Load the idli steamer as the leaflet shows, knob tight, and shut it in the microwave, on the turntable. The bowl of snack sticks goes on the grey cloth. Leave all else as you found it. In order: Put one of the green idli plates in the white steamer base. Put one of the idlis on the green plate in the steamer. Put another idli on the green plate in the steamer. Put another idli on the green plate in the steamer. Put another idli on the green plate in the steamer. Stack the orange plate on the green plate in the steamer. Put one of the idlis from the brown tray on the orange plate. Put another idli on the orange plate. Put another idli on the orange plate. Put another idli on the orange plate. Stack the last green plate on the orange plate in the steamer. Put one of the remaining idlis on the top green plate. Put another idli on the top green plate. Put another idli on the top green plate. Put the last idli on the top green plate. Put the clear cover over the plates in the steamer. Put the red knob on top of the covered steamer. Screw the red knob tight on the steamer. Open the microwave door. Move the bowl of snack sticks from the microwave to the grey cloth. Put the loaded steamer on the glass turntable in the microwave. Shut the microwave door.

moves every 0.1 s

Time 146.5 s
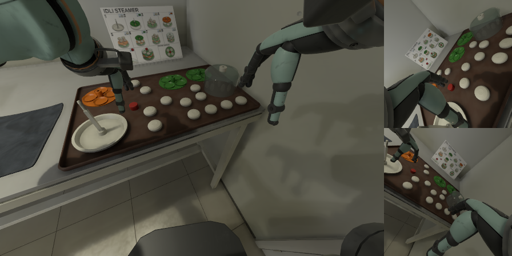C548 R528531293500600500488500599080t513490603i518589604m503589605e601506283 L458551320500600500513500401080t513510603i518411604m503411605e391521272 E492540

R500499499 L500499499
R500497498 L500496498
R500492497e502491494 L500491498e501488495
R500486497501500500500e503483490 L500486497501500500500e501478491
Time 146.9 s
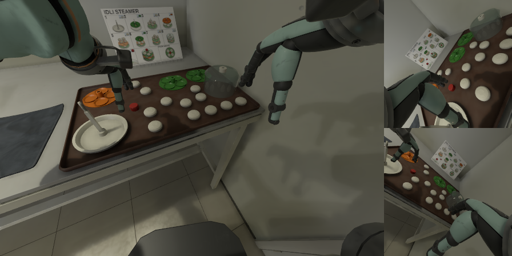C548 R528530293500600499487501599080t513490603i518589604m503589605e602505282 L458550320500600500513500401080t513510603i518411604m503411605e391520271 E492540

R500480497e503479490 L501480496e502473491
R501477497e503478491 L501476497e503473492
R501473498e502476490 L500472499e503471492
R500476500e502477492 L499476500e503474493
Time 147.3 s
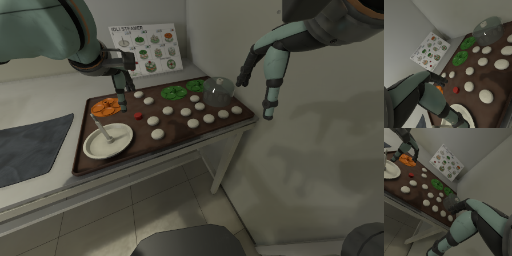C546 R527530298500600500487500599080t513490603i518589604m503589605e602506283 L457549326500600501513501401080t513510603i518411604m503411605e392518273 E492540

R500479500e501478493 L500479500e502477494
R500479500e501479494 L500479500e502478495
R500478499e501479494 L500479499e502478495
R500480499e501480495 L500481498e502479496
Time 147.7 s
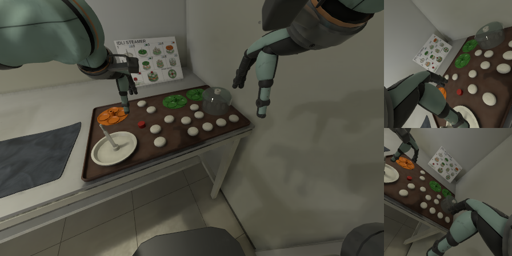C544 R526531303500600500487500599080t513490603i518589604m503589605e602506284 L456551330500600501513501401080t513510603i518411604m503411605e392517274 E492540

R500480499e501480496 L500480498e502479496
R500480499e501480496 L500480499e502479497
R500480499e501480496 L500480500e502479497
R500480499e500480497 L500480500e502479497
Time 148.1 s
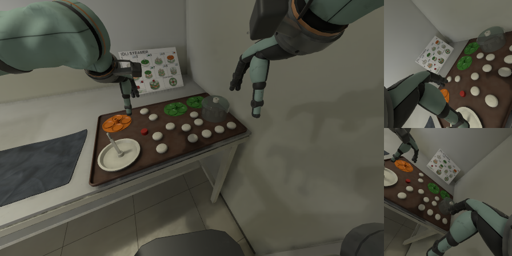C543 R526532306500600500487500599080t513490603i518589604m503589605e602507285 L456552333500600501513501401080t513510603i518411604m503411605e392517275 E492540

R500480499e500480497 L500479499e502479498
R499479499e500479497 L500479499e502479498
R499480499e500480497 L500481499e501479498
R500482499e501481498 L500482499e501480498
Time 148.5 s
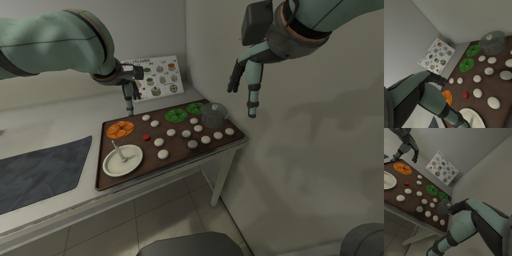C542 R526533309500600500487500599080t513490603i518589604m503589605e602507286 L456553336500600501513501401080t513510603i518411604m503411605e393517276 E492540

R500481499e501480498 L500480499500500500500e501479498
R500480500e501479498 L500480499e501479498
R500483500e501481499 L500484499e501480499
R500489499499500500500e501486500 L499490499e500485500
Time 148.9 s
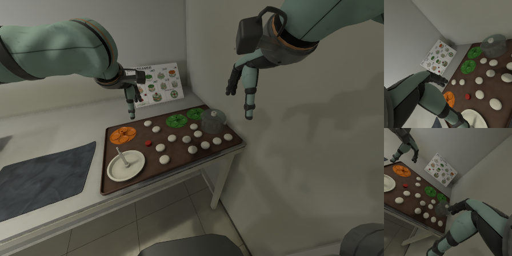C541 R525535311500600500487500599080t513490603i518589604m503589605e602507287 L455555338500600501513501401080t513510603i518411604m503411605e393517277 E492540

Re501493500 L500495499e500492500
hold
hold
hold
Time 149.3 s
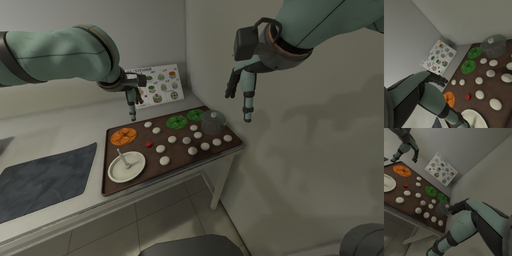C541 R525536311500600499487501599080t513490603i518589604m503589605e602507287 L455556338500600500513500401080t513510603i518411604m503411605e393516277 E492540

L500497499500500500500
hold
B501500505
B503501514
L499498499 B505502525
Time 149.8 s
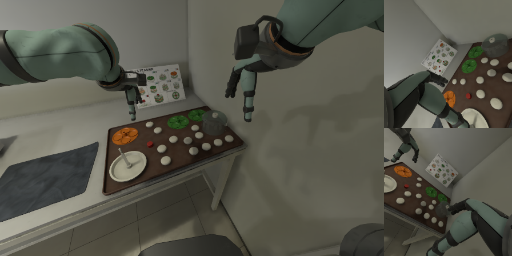C541 R525536311500600500487500599080t513490603i518589604m503589605e601506288 L455556338500600500513500401080t513510603i518411604m503411605e393516278 E492540

B508503537
B510503547
B511504556
B513505564
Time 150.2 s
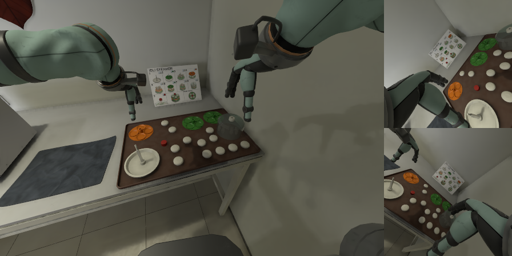C541 R525536311500600499487501599080t513490603i518589604m503589605e602507287 L455556338500600500513500401080t513510603i518411604m503411605e393516277 E492540

B514506570
B515506574
B516506575
B516506576
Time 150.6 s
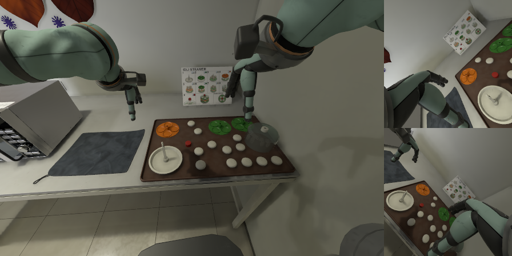C541 R525536311500600499487501599080t513490603i518589604m503589605e602506287 L455556338500600500513500401080t513510603i518411604m503411605e393516277 E492540

B515506575
B514506571
B513505565
B512504559
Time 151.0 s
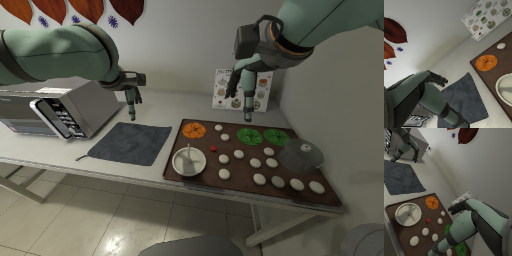C541 R525536311500600499487501599080t513490603i518589604m503589605e602506286 L455556337500600500513500401080t513510603i518411604m503411605e393516276 E492540

B511504551
B509503541
B506502530
B504502519
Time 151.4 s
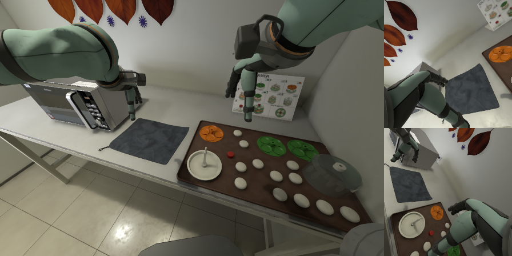C541 R525536311500600499487501599080t513490603i518589604m503589605e602506286 L455556337500600500513500401080t513510603i518411604m503411605e393516276 E492540

hold
hold
hold
hold
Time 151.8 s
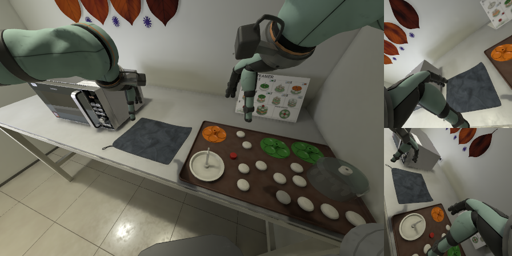C541 R525536311500600499487500599080t513490603i518589604m503589605e602506287 L455556338500600500513500401080t513510603i518411604m503411605e393516277 E492540

hold
hold
hold
hold
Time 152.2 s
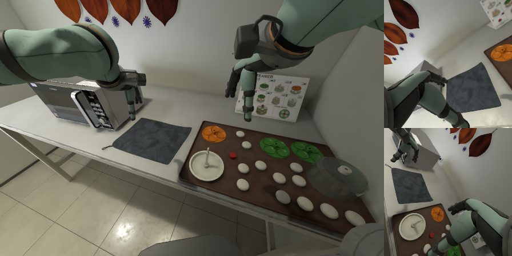C541 R525536311500600499487501599080t513490603i518589604m503589605e602506287 L455556338500600500513500401080t513510603i518411604m503411605e393516277 E492540

hold
hold
L500499499
L501501501501501499500
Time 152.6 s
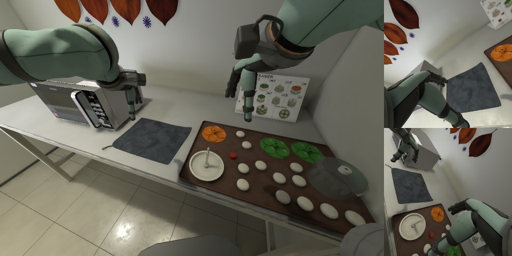C541 R525536311500600499487501599080t513490603i518589604m503589605e602506287 L455556338500600500513500401080t513510603i518411604m503411605e393516277 E492540

L501505504502504498500
L501509508504506497500
L501512512506508496500
L500515514508511496500
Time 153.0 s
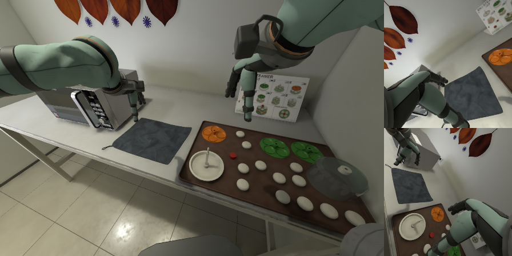C541 R525536311500600499487501599080t513490603i518589604m503589605e602506287 L456560342505600506504505400080t513510603i518411604m503410605e390522278 E492540

L499517516511513495500e485534500
L498518517514514495500e482543498
L496518516517515497500e482544494
L492518514520517498500e481546488
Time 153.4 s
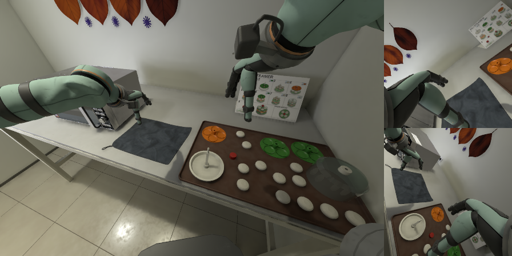C541 R525536311500600499487501599080t513490603i518589604m503589605e602506287 L456568350513596523484525405080t513510603i518411604m503410605e384538277 E492540

Re500500500 L488518511523517500500e480549482
L484517507527516504500e481548476
L481518500529516508500e483546471
L478517493530515512500e484543465
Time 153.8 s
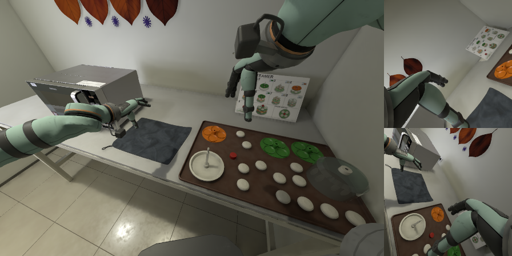C541 R525536311500600499487501599080t513490603i518589604m503589605e602506287 L449576355517582554459556428080t513510603i518411604m503410605e375558267 E492540

L477517486530514515500e487541461
L478519479530514519500e489537457
L480520472529514523500
L483522466527513525500
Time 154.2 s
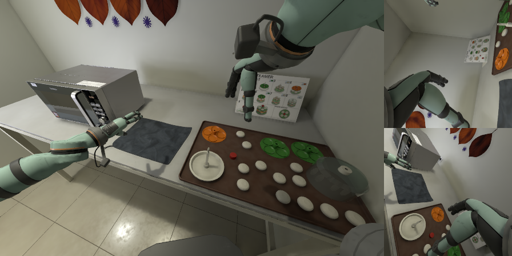C541 R525536311500600499487501599080t513490603i518589604m503589605e602506287 L439583347513556582430563468080t513510603i518411604m503410605e370573248 E492540

R501499499 L486524463525513526500
L490525461521514526500
L493525460518514525500
L495525461515513523500
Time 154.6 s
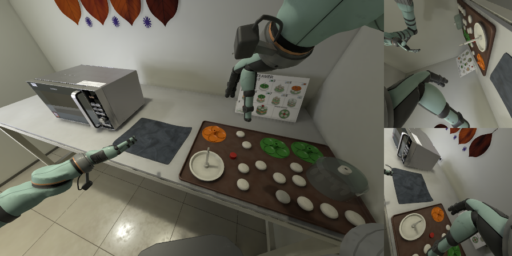C541 R525536311500600499487501599080t513490603i518589604m503589605e602506287 L434592333513533593408540499080t513510603i518411604m503410605e368579229 E492540

L496523464512513521500e500501469
L498520468509512518500e501500474
L499516473507510515500e501498480
L499511480505507511500e500496486
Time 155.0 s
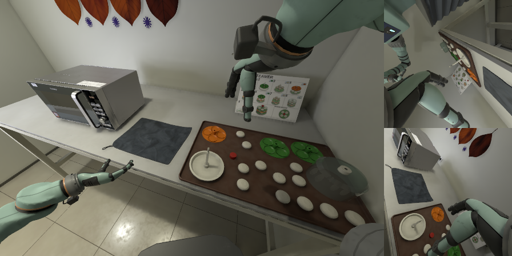C541 R525536311500600499487501599080t513490603i518589604m503589605e602506288 L433603317524521595403507523080t513510603i518411604m503410605e369579218 E492540

L499507487502505507500e500497492
L500502494e500499497
Le500499500
L501499499
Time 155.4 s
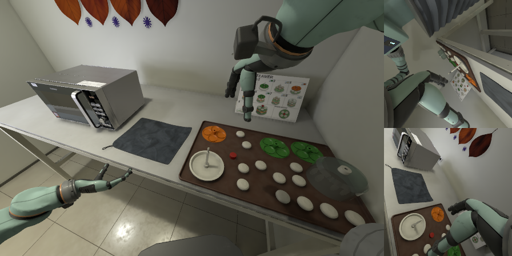C541 R525536311500600499487501599080t513490603i518589604m503589605e602506288 L432605314527521594404500527080t513510603i518411604m503410605e369578216 E492540

hold
hold
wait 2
L502497499
hold
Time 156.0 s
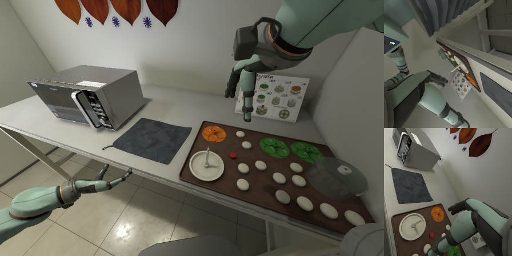C541 R525536311500600499487501599080t513490603i518589604m503589605e602507288 L433605314527521594404500527080t513510603i518411604m503410605e369578215 E492540

hold
L501498499
hold
L501498499
R500499498499500501500
R498501497497500503500
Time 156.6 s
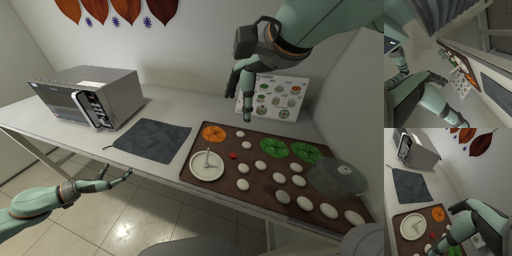C541 R525536311499600498487502599080t513490603i518589604m503589605e602507288 L433605314527521594404500527080t513510603i518411604m503410605e369578215 E492540

R494504495494499505500
R491507492490499508500
R487508488487500512500e503510505
R484508485483500515500e504512505
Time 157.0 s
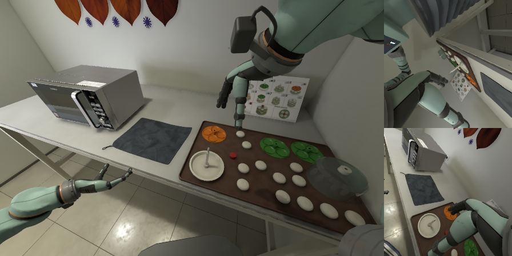C541 R519540306484597481485516598080t513490603i518589604m503590605e603510290 L433605314527521594404500527080t513510603i518411604m503410605e369578215 E492540

R481506481478501519500e505517508
R478502477473503522500e505519509
R477496474469505524500e506521509
R477488474463507526500e507525509
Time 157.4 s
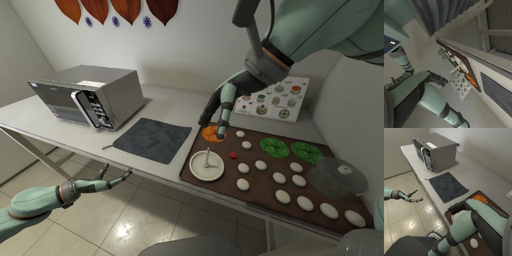C541 R508539295453570447479550584080t513490603i518589604m503590605e604518294 L433605314527521594404500527080t513510603i518411604m503410605e368578215 E492540

R478477476457510528500e508528508
R481466481451513528500e509530506
R487456490445515528500e511533504
R494448504439516528500e512536502
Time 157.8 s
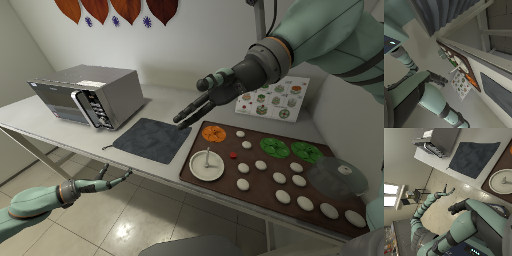C541 R499521288425494434463586535080t513490603i518589604m503590605e608530297 L433605314527521594404500527080t513510603i518411604m503410605e369578215 E492540

R504444521434517527500
R515447540429516526500
R525455557425515525500
R535470572422514524500
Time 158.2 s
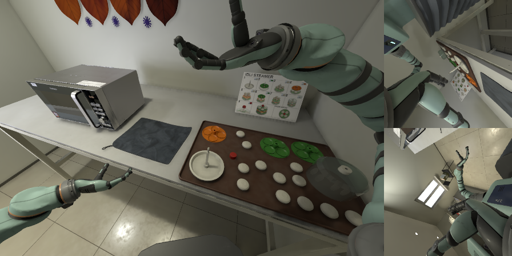C541 R506497311433426504431560460080t513490603i518589604m503590605e613545295 L433605313527521594404500527080t513510603i518411604m503410605e368578215 E492540

R545490580420512525500
R552512582419509526500
R555534578420508527500
R558553569422508527500
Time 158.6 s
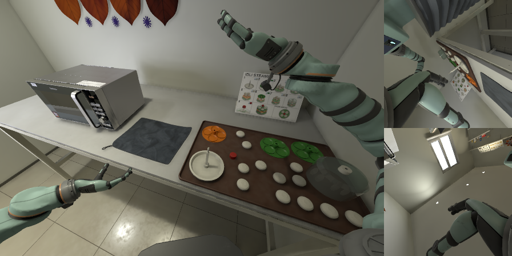C541 R530508349463469587419465453080t513490603i518589604m503590605e619560287 L433605313527521594404500527080t513510603i518411604m503410605e368578215 E492540

R562568559424510528500e511531475
R570577548428516528500e509529475
R576580535435520524500e509524474
R578578519443522520500e508521474
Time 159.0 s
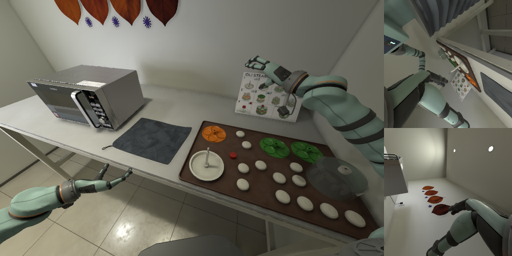C541 R562545368480553582443425534080t513490603i518589604m503590605e625571275 L433605314527521594404500527080t513510603i518411604m503410605e368578215 E492540

R574572503449522518500e507515475
R567565489454520516500e507511475
R558557478458517514500e507507476
R549548472463515512500e506504478
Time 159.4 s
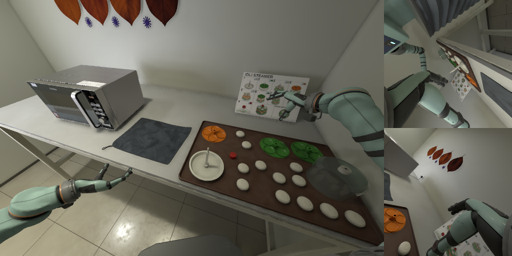C541 R587571363479588544472452583080t513490603i518589604m503590605e627577264 L433605314527521594404500527080t513510603i518411604m503410605e368578215 E492540

R541538470469513510500e505502480
R533530470474511509500e505500482
R526523472478508507500e504499486
R521516476482506505500e503499489
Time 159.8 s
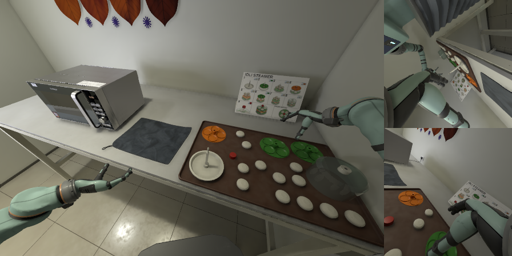C541 R603587348469595508492489599080t513490603i518589604m503590605e629579256 L433605314527521594404500527080t513510603i518411604m503410605e368578216 E492540

R515510481487505504500e502498492
R509506487491503502500e502498494
R504502493495501501500
hold
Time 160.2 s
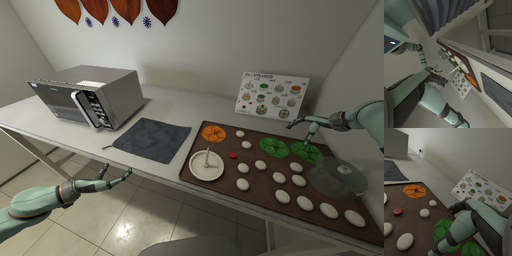C541 R606590343465594498496500600080t513490603i518589604m503590605e630578253 L433605314527521594404500527080t513510603i518411604m503410605e368578216 E492540

hold
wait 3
R500498499
R500497499
hold
